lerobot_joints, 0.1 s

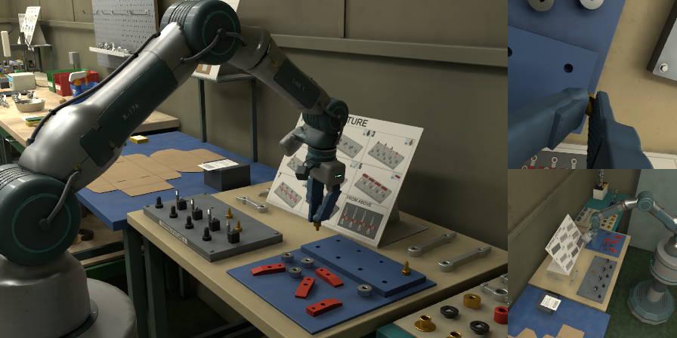R joints -4 49 76 8 53 5, 697 76 75, 1 12 -99, 10 99 12, 6. Torso joints 225. Base. Camera -197 -820 560, 60 75 -28, 78 -63 -3
{"j1.pos": -4.1, "j2.pos": 49.3, "j3.pos": 76.4, "j4.pos": 8.3, "j5.pos": 53.1, "j6.pos": 5.0, "grip.pos": 7, "t1.pos": 225.5, "forward.pos": 0.0, "left.pos": 0.0, "turn_left.pos": 0.0}

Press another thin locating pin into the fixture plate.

{"j1.pos": -8.9, "j2.pos": 48.7, "j3.pos": 76.9, "j4.pos": 8.5, "j5.pos": 52.7, "j6.pos": 9.5, "grip.pos": 4, "t1.pos": 225.5, "forward.pos": 0.0, "left.pos": 0.0, "turn_left.pos": 0.0}
